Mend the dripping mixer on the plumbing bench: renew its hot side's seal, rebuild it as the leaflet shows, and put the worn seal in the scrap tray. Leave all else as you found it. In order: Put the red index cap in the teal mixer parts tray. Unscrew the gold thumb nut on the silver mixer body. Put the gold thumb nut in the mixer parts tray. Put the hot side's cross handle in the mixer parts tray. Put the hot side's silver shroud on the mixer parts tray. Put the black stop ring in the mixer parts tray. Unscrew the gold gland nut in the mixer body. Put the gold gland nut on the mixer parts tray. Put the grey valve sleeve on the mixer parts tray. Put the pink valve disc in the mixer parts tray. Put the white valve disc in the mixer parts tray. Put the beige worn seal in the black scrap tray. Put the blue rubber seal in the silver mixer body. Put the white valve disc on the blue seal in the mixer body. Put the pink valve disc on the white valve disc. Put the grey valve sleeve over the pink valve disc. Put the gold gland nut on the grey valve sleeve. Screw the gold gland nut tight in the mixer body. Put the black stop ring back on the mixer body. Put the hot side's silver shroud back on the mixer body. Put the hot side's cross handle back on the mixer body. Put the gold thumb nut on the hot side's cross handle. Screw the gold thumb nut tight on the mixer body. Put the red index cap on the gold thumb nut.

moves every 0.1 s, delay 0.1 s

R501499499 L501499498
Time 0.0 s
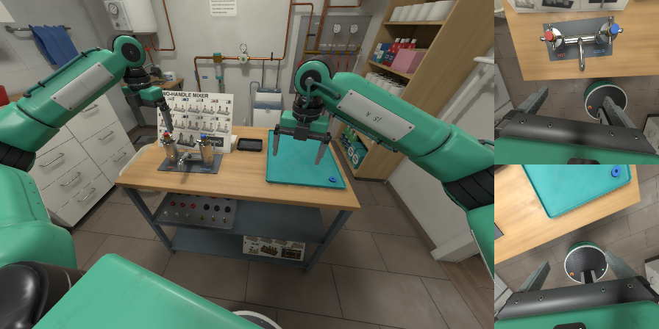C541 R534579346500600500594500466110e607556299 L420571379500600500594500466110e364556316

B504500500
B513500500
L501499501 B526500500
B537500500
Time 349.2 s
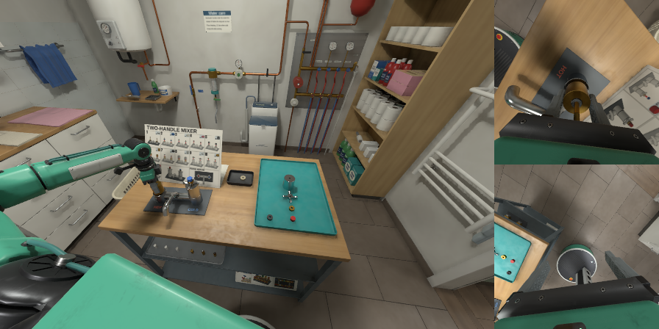C541 R629591279500600500558500418110e657559193 L395647377499600500470500596046e352572297

L500500498500548500500
L500500499500548500500
L500500499500548500500
L500500499500548500500
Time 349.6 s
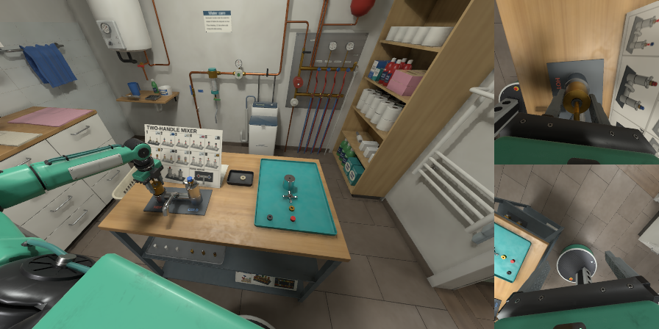C541 R629591279500600500558500418110e658559193 L395647377499600500540500592046e352571297

L500500499500548500500
L500500499500548500500
L500500499500549500500
L500500499500549500500
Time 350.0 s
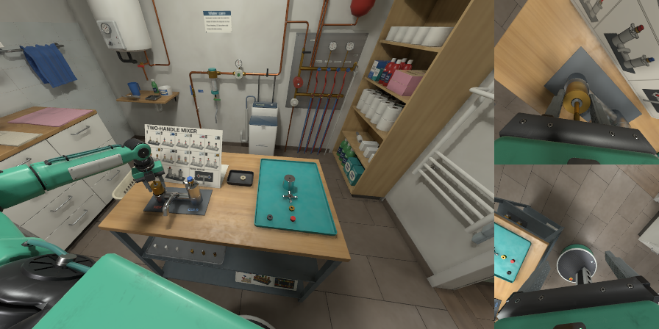C541 R629591279500600500558500418110e658559193 L395648377500600501590500543046e352571297

L500500499500548500500
L500500499500548500500
L500500499500548500500
L500500499500548500500
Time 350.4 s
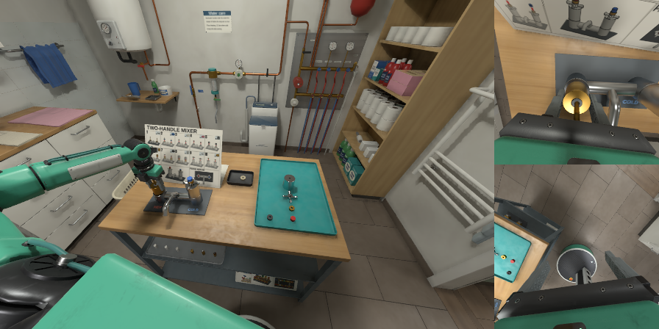C541 R629591279500600500558500418110e658559193 L394648377500600501596500473046e352571297

L501500499500548500500
L501500499500548500500
L501500499500548500500
L501500499500548501500
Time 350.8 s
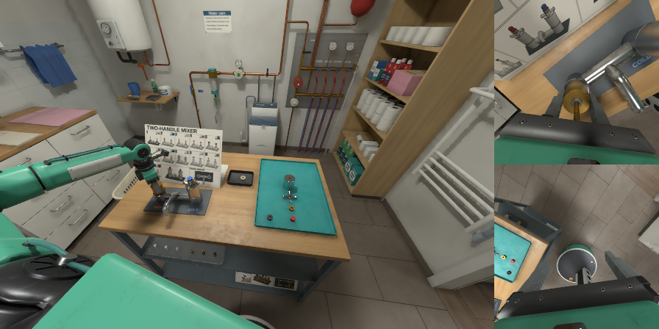C541 R629591279500600500558500418110e658559193 L395648377500600500555500416046e352571297

L501500499500548501500
L501500499500549500500
L501500498500549500500
L501500498500548500500
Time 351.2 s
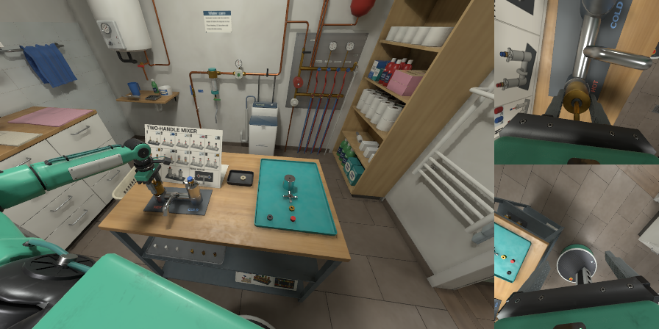C541 R629591279500600500558500418110e658559193 L395648377500600500486500401046e352572297

L501500498500548500500
L501500498500548500500
L501500498500548500500
L501500498500548500500
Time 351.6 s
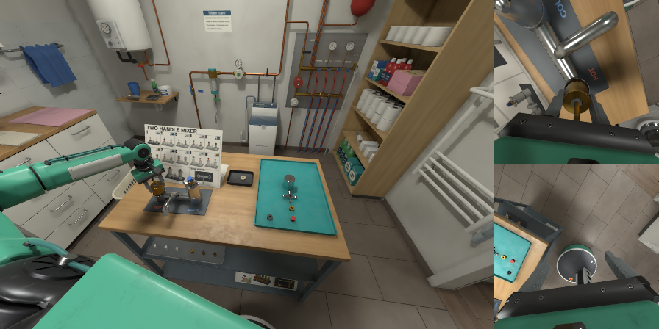C541 R629591279500600500558500418110e658559193 L395648377500600500425500434046e352571297

L501500498500549500500
L501500498500547500500
L501500498500538500500
L501500498500528500500
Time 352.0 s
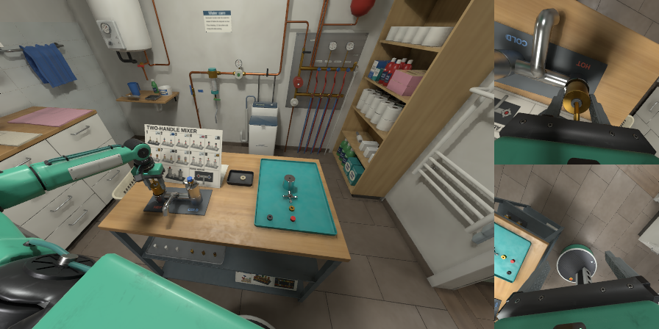C541 R629591279500600500558500418110e658559193 L395648377500600500400500499046e352572297

L501500498500515500500
L500500498500505500500
hold
hold
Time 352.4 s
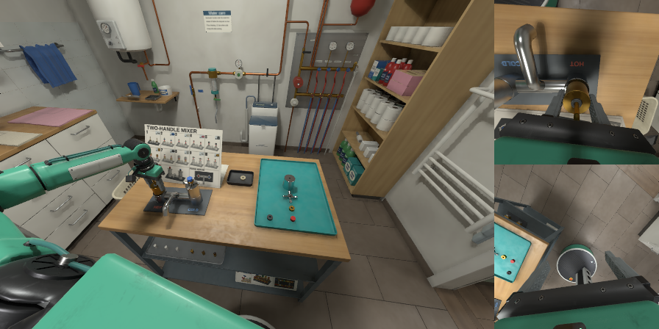C541 R629591279500600500558500418110e658559193 L395648377500600500403500525046e352572297

L500500498500500500516
hold
hold
hold
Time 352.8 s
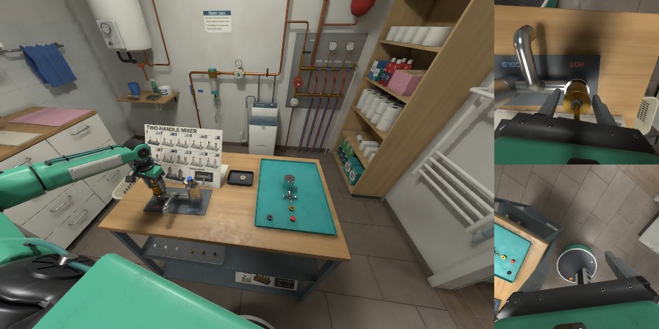C541 R629591279500600500558500418110e658559193 L395648377500600500403500525062e352572297

L500499499500498500500
L500499499500488500500
L500498499500476500500
L500498499500462500500e501498502
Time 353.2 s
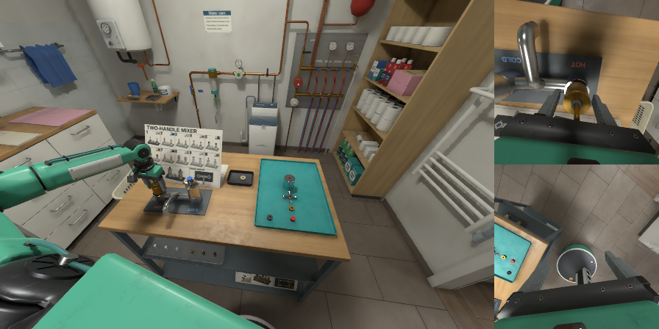C541 R629591279500600500558500418110e658559193 L395648377500600500401500513062e352572297

L500499499500451500500
L500499500500446500500
L500500499500445500500
L500499499500445501500
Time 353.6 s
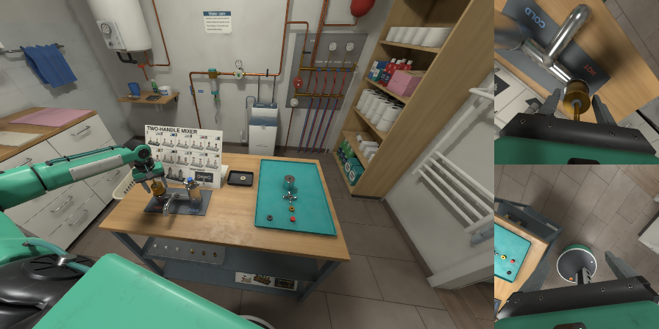C541 R629592279500600500558500418110e658559193 L395649377501600500417500445062e352572297

L500499499500445501500
L500499499500445500500
L500499499500445500500
L500498499500445500500
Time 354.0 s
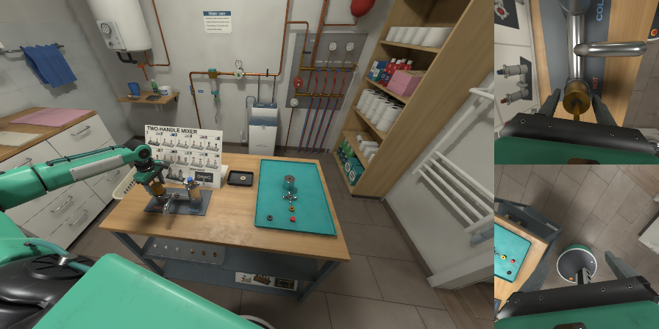C541 R629591279500600500558500418110e657559193 L395649377500600500483500401062e352572297

L500499499500445500500
L500499499501445500500
L500499498500445500500
L500499498500445500500
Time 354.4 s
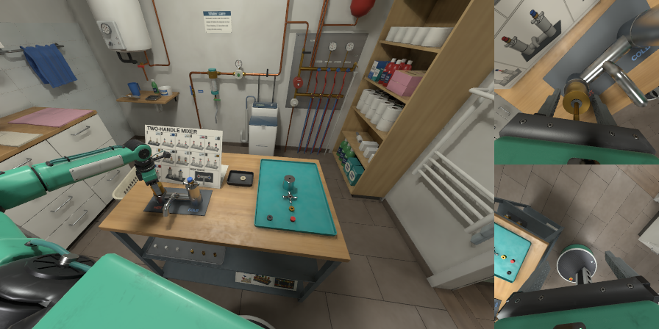C541 R629591279500600500558500418110e658559193 L395649377500600500561500420062e352572297

L500499499500445500500
L500499499500445500500
L500499499500445500500
L500499499501445500500
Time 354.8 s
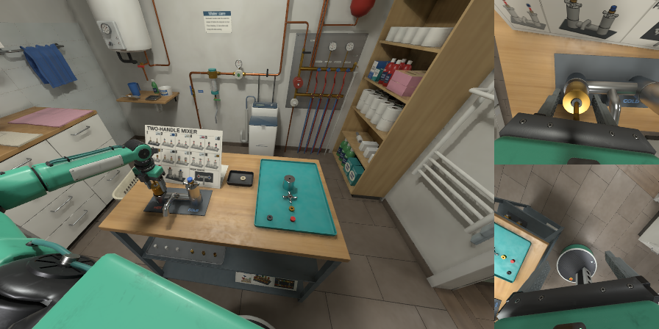C541 R629591279500600500558500418110e657559193 L395649377500600500599500490062e352572297

L500499499501445500500
L500499499500445500500
L500499499500445500500
L500499499500445500500
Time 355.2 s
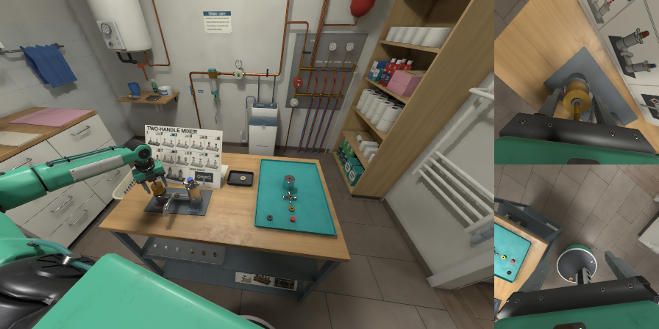C541 R629591279500600500558500418110e657559193 L395649377499600500575501566062e352573297

L500499499500445500500
L500499499501445500500
L500499499501445500500e500497501
L500499499500445500500
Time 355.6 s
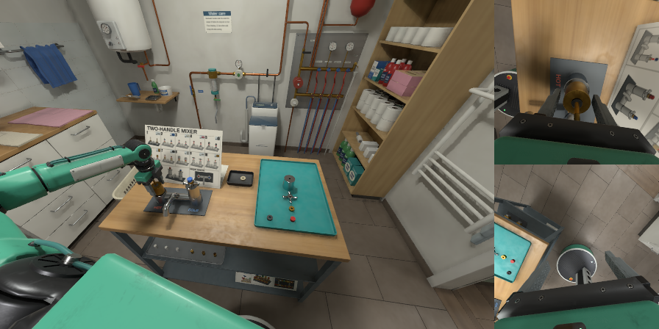C541 R629591279500600500558500418110e658559193 L395649377499600500504500600062e352573297

L500499500500447500500
L500500499500457500500
L500499499501469500500
L500499499501483500500
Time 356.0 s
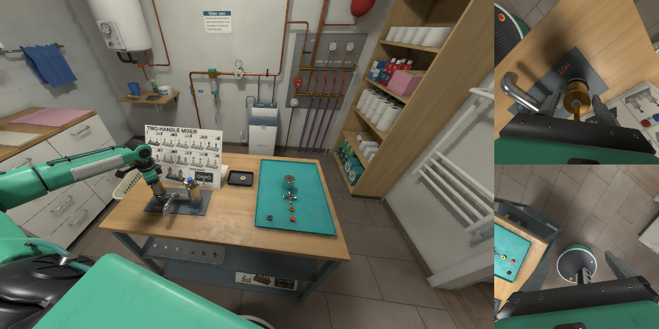C541 R629591279500600500558500418110e657559193 L395649377500600499438500579062e352573297

hold
L500499499500499500500
L500499499500500500494
hold
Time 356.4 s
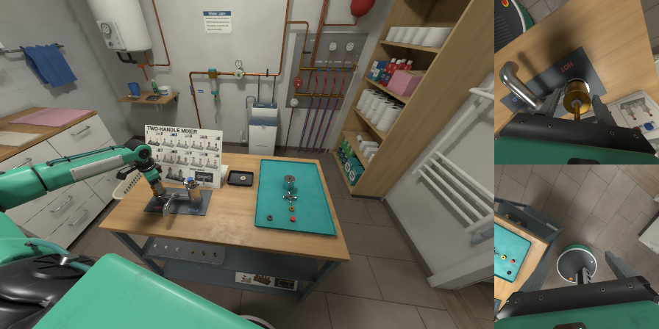C541 R629591279500600500558500418110e657559193 L395649377500600500431500572062e352572297

hold
L500499498500500500494
hold
L500499499500500500494
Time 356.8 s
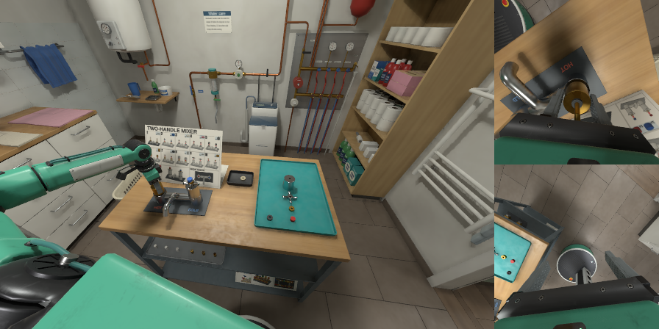C541 R629591279500600500558500418110e658559193 L395649377500600500431500572050e352572297

hold
L501499499500500500494
hold
L500499499500500500494
L500499499500502500500
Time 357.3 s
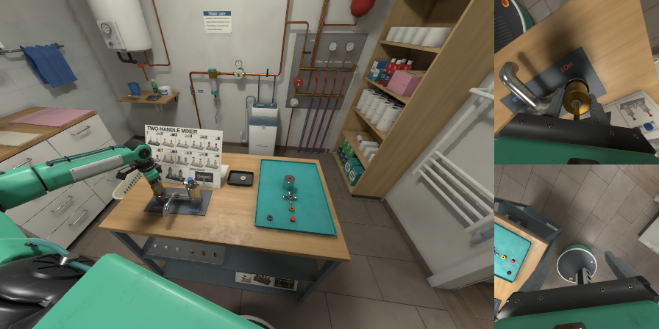C541 R629591279500600500558500418110e658559193 L395649377499600500431500572047e352572297

L500499499500510500500
L500499499500520500500
L501499499500533500500
L501499499500542500500
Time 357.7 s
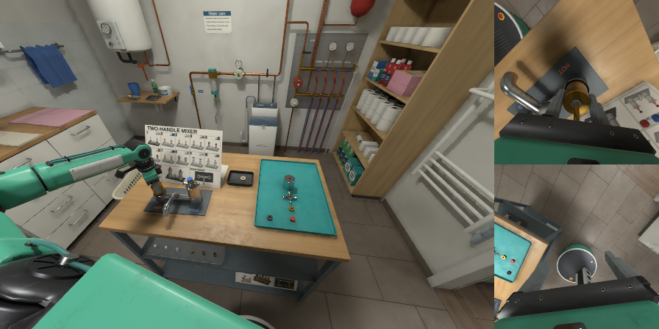C541 R629591279500600500558500418110e658559193 L395649377499600500447500585047e352572297

L501499498500546500500
L501499498500548500500
L501499498500548500500
L501500498500547500500
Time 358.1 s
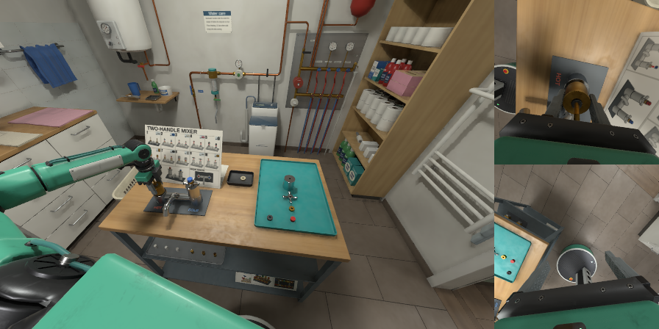C541 R629591279500600500558500418110e658559193 L395649377499600500514500599047e352572297

L501500499500547500500
L501500499500548500500
L501500499500548500500
L500500498500547500500
